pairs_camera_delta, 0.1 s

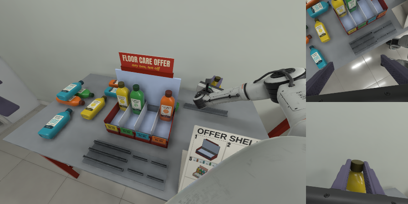R 402 -142 749, 62 -54 57, 78 43 -45, 32. L -321 -18 247, 16 56 81, 80 41 -44, 128. Base. Head -30 43. Camera 594, 0 -73 -68

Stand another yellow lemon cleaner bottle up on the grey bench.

R: position x=+2 y=+4 z=+4 rotation rx=-0.5 ry=+0.1 rz=+0.1 grip=+20 | L: position x=+1 y=-1 z=+1 rotation rx=-0.1 ry=+0.0 rz=+0.1 | base forward=+0 left=+0 turn_left=+0.0 | head pan=-0.1 tilt=+0.0
